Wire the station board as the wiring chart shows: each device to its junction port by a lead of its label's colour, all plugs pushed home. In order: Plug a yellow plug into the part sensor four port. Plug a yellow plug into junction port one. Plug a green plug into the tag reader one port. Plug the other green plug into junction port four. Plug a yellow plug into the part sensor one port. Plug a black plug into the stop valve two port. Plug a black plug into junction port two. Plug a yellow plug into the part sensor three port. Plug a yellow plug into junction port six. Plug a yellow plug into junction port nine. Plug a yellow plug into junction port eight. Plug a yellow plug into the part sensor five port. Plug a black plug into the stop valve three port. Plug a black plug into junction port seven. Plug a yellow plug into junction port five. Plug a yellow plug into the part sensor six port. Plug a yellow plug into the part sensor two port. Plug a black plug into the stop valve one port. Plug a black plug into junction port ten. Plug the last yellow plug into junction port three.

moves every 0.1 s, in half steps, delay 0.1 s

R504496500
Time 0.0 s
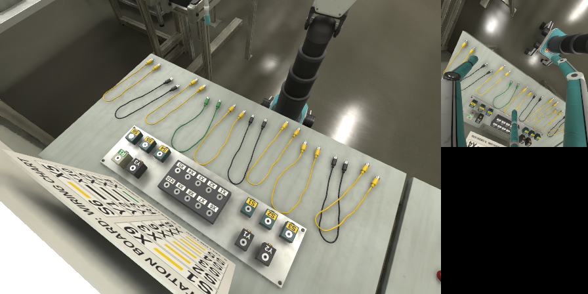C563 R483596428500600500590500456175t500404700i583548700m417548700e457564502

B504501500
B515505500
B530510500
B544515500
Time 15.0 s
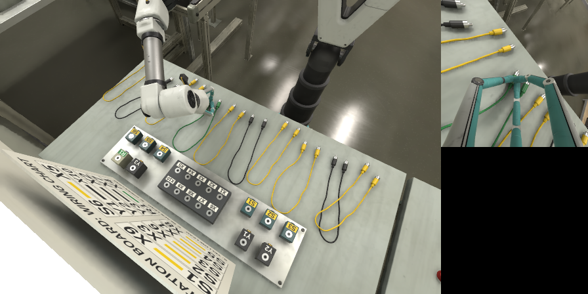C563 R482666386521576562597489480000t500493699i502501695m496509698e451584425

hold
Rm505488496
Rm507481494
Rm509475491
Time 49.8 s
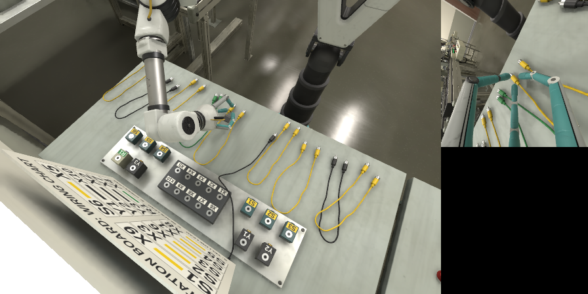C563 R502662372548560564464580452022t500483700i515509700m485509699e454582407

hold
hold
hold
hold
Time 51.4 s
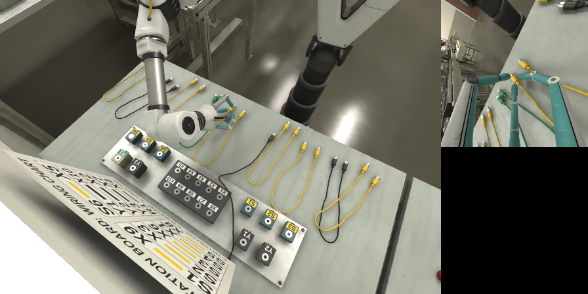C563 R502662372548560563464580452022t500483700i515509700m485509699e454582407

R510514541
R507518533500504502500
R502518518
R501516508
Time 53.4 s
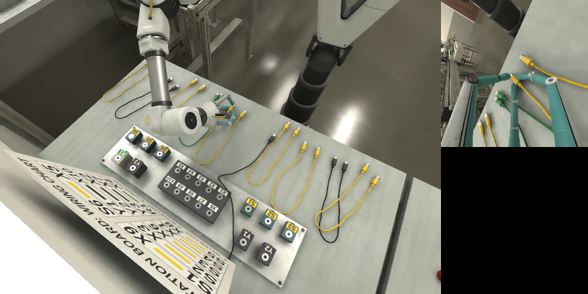C563 R503667379549561562462580453017t500483700i512506700m488507700e453583412

hold
hold
hold
hold
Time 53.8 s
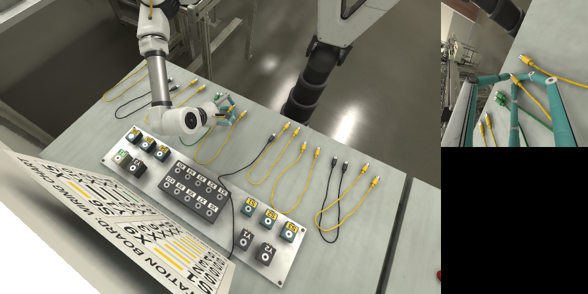C563 R503667379549561562462580453017t500483700i512506700m487507700e453583412

hold
hold
hold
hold
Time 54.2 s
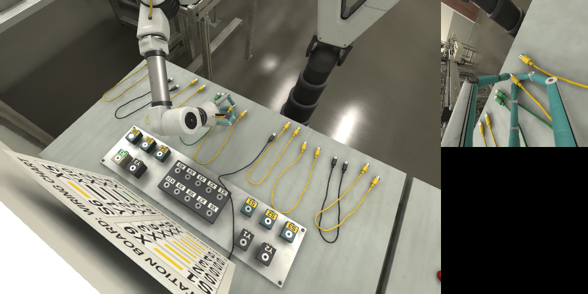C563 R503667379549561562462580453017t500483700i512506700m487507700e453583412

hold
hold
hold
hold
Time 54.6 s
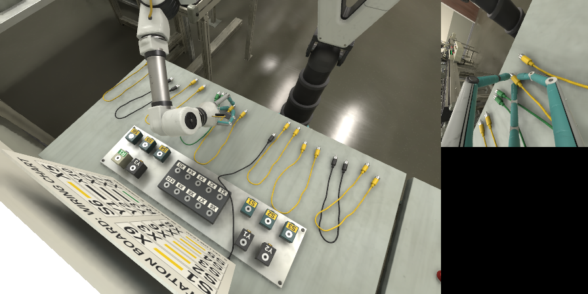C563 R503667379549561562462580453017t500483700i512506700m487507700e453583412

hold
hold
hold
hold
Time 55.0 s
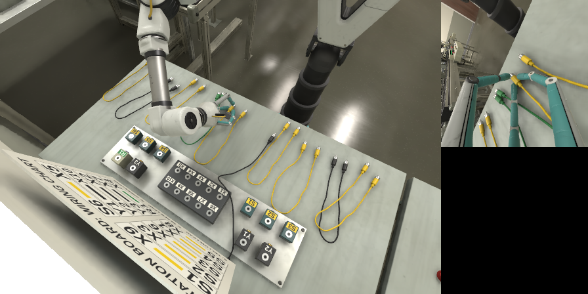C563 R503667379549561562462580453017t500483700i512506700m487507700e453583412

hold
hold
hold
hold
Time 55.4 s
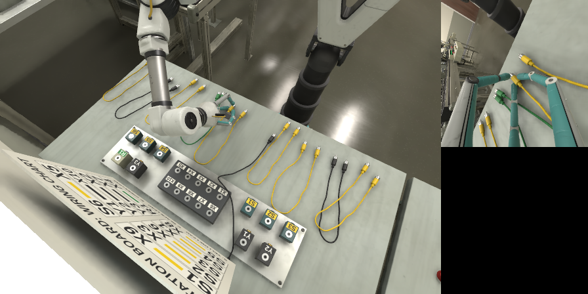C563 R503667379549561562462580453017t500483700i512506700m487507700e453583412

hold
hold
hold
hold
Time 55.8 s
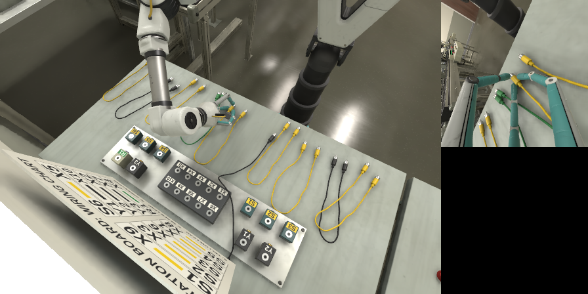C563 R503667379549561562462580453017t500483700i512506700m487507700e453583412

hold
hold
hold
hold
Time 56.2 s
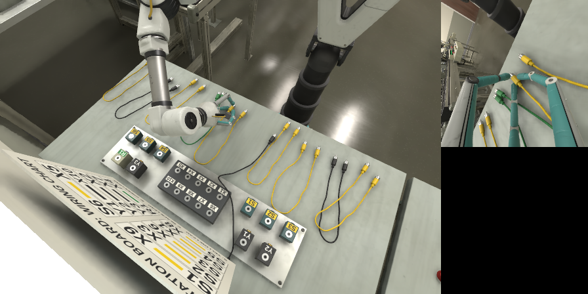C563 R503667379549561562462580453017t500483700i512506700m487507700e453583412

hold
hold
hold
Ri495499500m504499500
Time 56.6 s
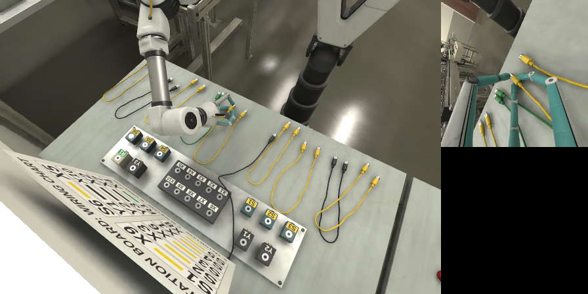C563 R503667379549561562462580453017t500483700i512506700m487507700e453583412

Rm504500501
Ri495500500
Ri493499499m506500500
Ri491499498m509499498
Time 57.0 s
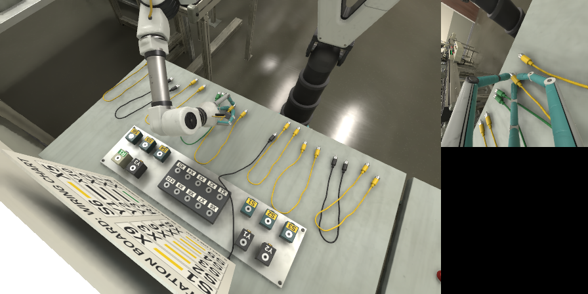C563 R503667379549561562462579453016t500483700i511506701m488506702e453583412

hold
hold
hold
hold
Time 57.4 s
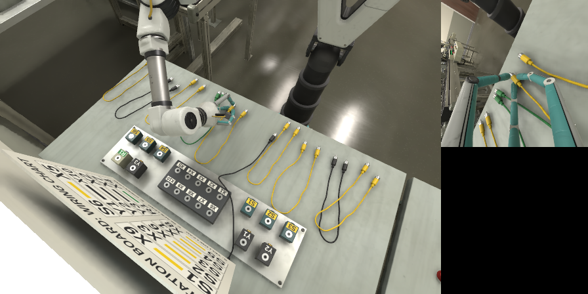C563 R503667379549561562462579453016t500483700i511506702m488506702e453583412

hold
hold
hold
hold
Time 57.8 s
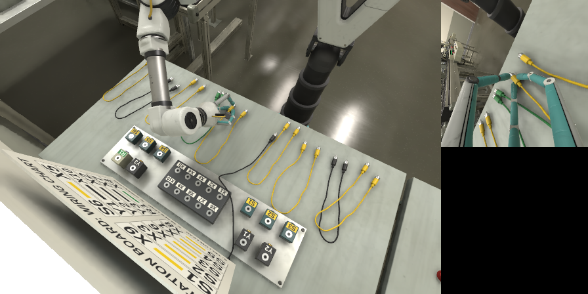C563 R503667379549561562462580453016t500483700i511506702m488506702e453583412

hold
hold
hold
R504494502
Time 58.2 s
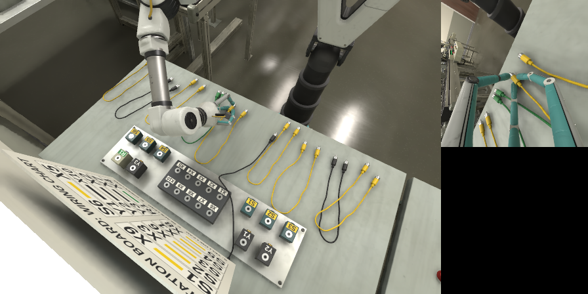C563 R503667379549561562462580453016t500483700i511506702m488506702e453583412

R504490502
R504482502
R502476500
R502470502
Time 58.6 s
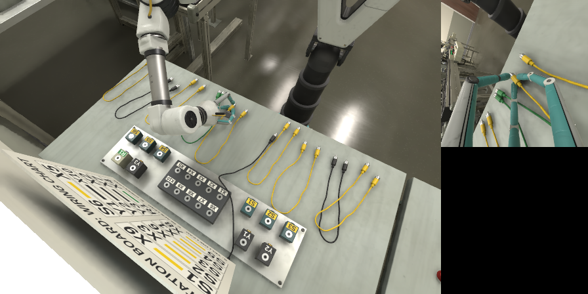C563 R503666379549561562462579453016t500483700i511506702m489506702e453583413

R502466502
R504460502
R504456500
R504466500
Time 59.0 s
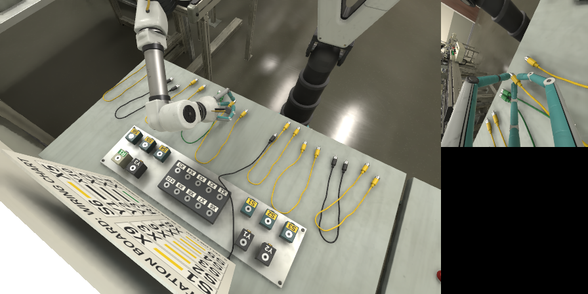C563 R503659379549561562462579453016t500483700i511506702m489506702e452580415

hold
hold
hold
hold
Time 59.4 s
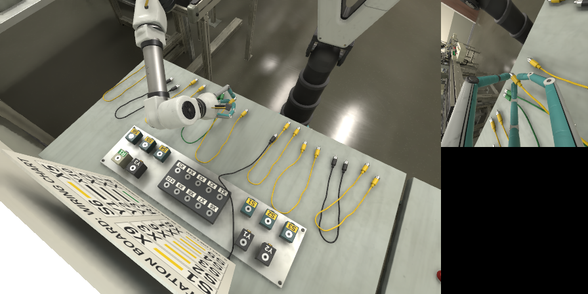C563 R503657379549561562462579453016t500483700i511506702m489506702e452579415

hold
hold
hold
hold
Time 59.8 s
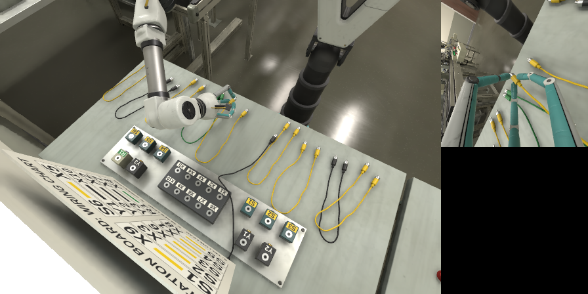C563 R503657379549561562462579453016t500483700i511506702m489506702e452579415

hold
hold
hold
hold
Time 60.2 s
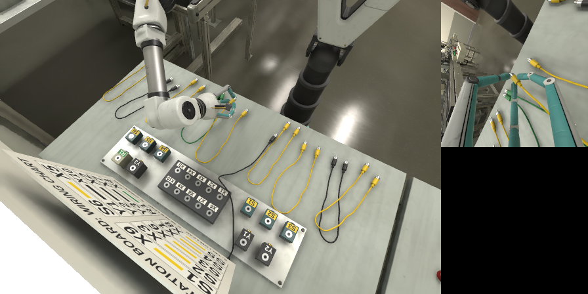C563 R503657379549561562462580453016t500483700i511506702m489506702e452579415

hold
hold
hold
hold
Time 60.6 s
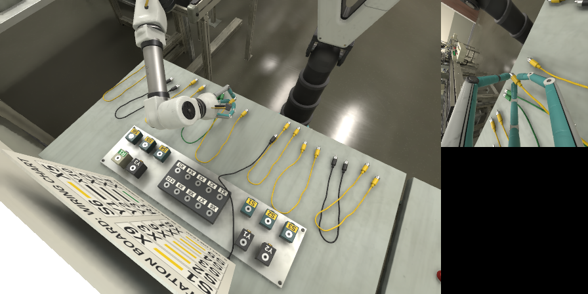C563 R503657379549561562462579453016t500483700i511506702m489506702e452579415

hold
hold
hold
hold
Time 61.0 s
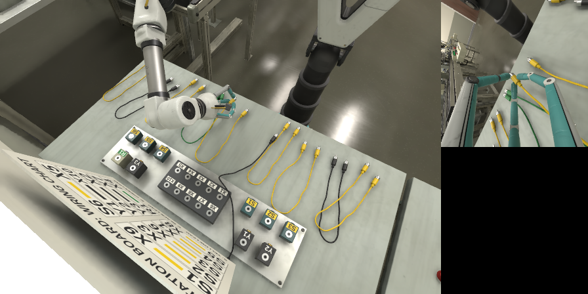C563 R503657379549561562462579453016t500483700i511506702m489506702e452579415

hold
hold
hold
hold
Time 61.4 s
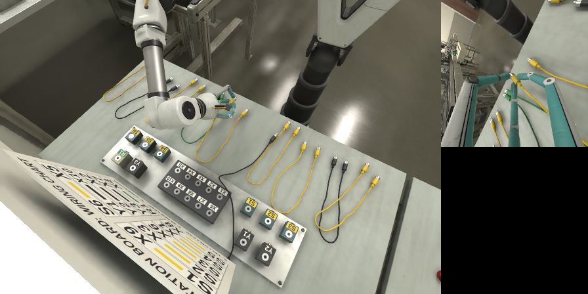C563 R503657379549561562462579453016t500483700i511506702m489506702e452579415

hold
hold
hold
hold
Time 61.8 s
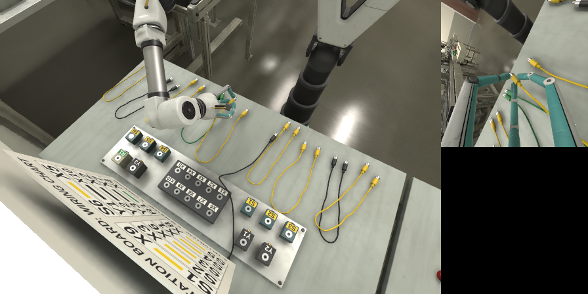C563 R503657379549561562462579453016t500483700i511506702m489506702e452579415

hold
hold
hold
hold
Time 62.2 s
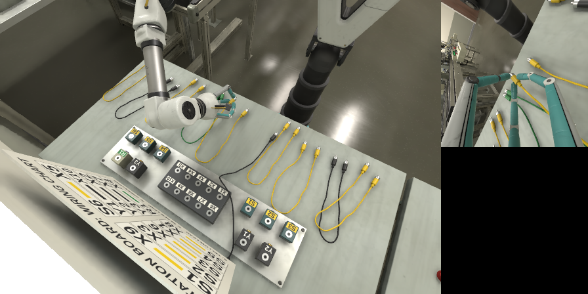C563 R503657379549561562462579453016t500483700i511506702m489506702e452579415

hold
hold
hold
R498488498494500503500e495484506
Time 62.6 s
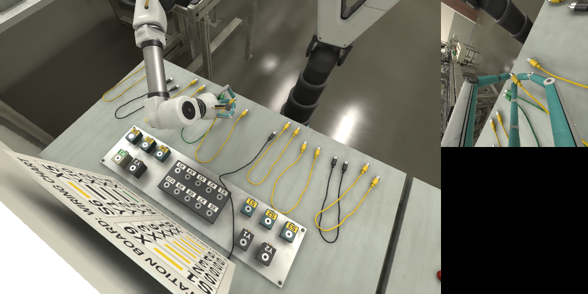C563 R503657379549561562462579453016t500483700i511506702m489506702e452579415

R493478491489498507500
R482464484478498514500
R474458479474496517500
R467456472468496521500
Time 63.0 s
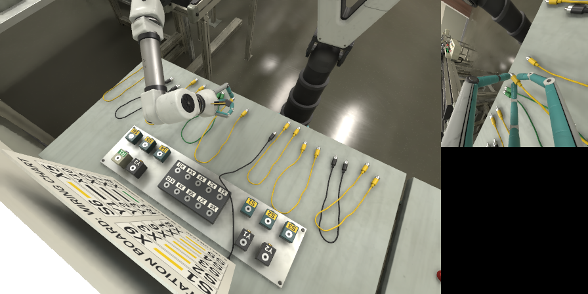C563 R500654377546567558459574447016t500483700i511506702m489506702e451576417

R463458468468494521500
R459460466468496521500
R459464466468494521500
R457466467468496521500
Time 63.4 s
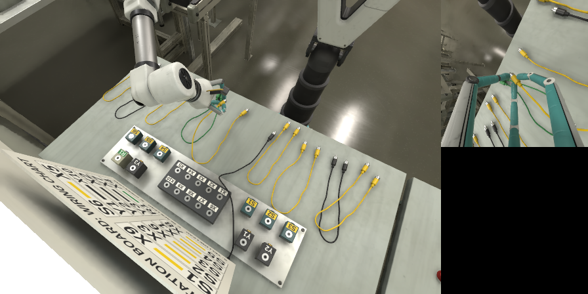C563 R493648371535582545453557433016t500483700i511506702m488506702e449569422

R457470467468494521500
R457474467468496521500
R457478466466494523500
R457482467466496523500
